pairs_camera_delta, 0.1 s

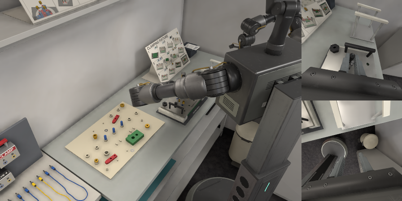R 564 -199 1577, 0 78 63, 57 -52 64, 44. L 254 -77 1616, 49 -2 87, 82 36 -45, 15. Base. Camera 1043, 0 -78 -63

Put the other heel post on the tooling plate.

R: position x=+0 y=+0 z=+0 | L: position x=+0 y=+2 z=+2 grip=-15 | base forward=+0 left=+0 turn_left=+0.0
